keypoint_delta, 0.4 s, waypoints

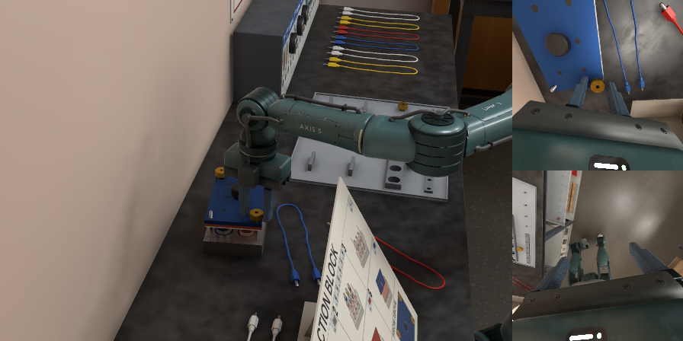R 780 562 1644, 0 100 0, 94 0 35, 110. L 14 790 1144, 0 100 0, 89 0 -45, 35. Base. Camera 889, 1 52 85, 100 -2 0

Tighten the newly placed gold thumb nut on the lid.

R500500500 L500499500501500547499500451 B500500499
